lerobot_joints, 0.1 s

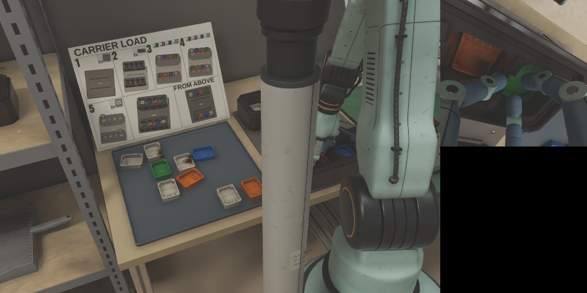R joints 23 12 134 20 32 -129, 298 -95 69, 0 14 -99, 2 99 14, 19, tips 0 -17 146, 15 9 146, -15 9 146. Torso joints 280. Base. Camera -282 371 744, 70 -26 -67, -37 -93 -2
{"j1.pos": 22.7, "j2.pos": 11.6, "j3.pos": 134.2, "j4.pos": 20.1, "j5.pos": 31.8, "j6.pos": -129.2, "grip.pos": 13, "thumb_x.pos": 0.0, "thumb_y.pos": -17.4, "thumb_z.pos": 146.3, "index_x.pos": 15.1, "index_y.pos": 9.1, "index_z.pos": 146.4, "middle_x.pos": -15.1, "middle_y.pos": 9.2, "middle_z.pos": 146.3, "t1.pos": 280.0, "forward.pos": 0.0, "left.pos": 0.0, "turn_left.pos": 0.0}

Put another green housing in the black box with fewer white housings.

{"j1.pos": 22.4, "j2.pos": 9.3, "j3.pos": 133.9, "j4.pos": 18.8, "j5.pos": 34.2, "j6.pos": -127.4, "grip.pos": 14, "thumb_x.pos": 0.0, "thumb_y.pos": -17.1, "thumb_z.pos": 146.5, "index_x.pos": 15.2, "index_y.pos": 9.4, "index_z.pos": 146.5, "middle_x.pos": -15.0, "middle_y.pos": 8.2, "middle_z.pos": 146.4, "t1.pos": 280.0, "forward.pos": 0.0, "left.pos": 0.0, "turn_left.pos": 0.0}
